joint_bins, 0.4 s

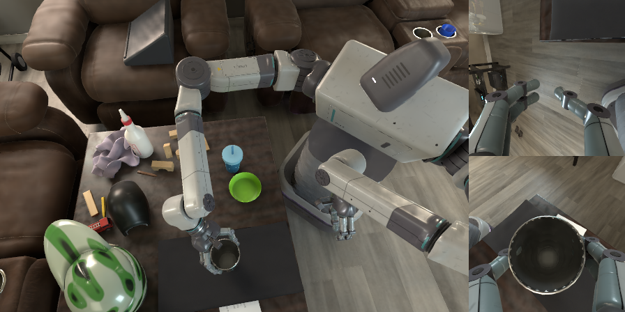R joints -54 133 73 96 127 -52 33, 729 -129 195, -1 64 -77, 100 0 -1, 78, tips 0 -48 145, 12 46 147, -12 47 147. L joints 143 17 -110 128 -95 98 -27, 462 107 239, 39 42 -82, -58 -58 -57, 22, tips 0 20 145, 12 -19 146, -12 -19 147. Torso joints 20. Camera 810 -32 1060, -38 -30 -87, -62 79 0

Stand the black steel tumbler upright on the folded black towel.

122 130 126 124 127 133 123 127 128 128 128 128 128 128 128 128 128 128 128 128 128 128 128 128 44 128 128 128 128 128 128 128 128 128 128
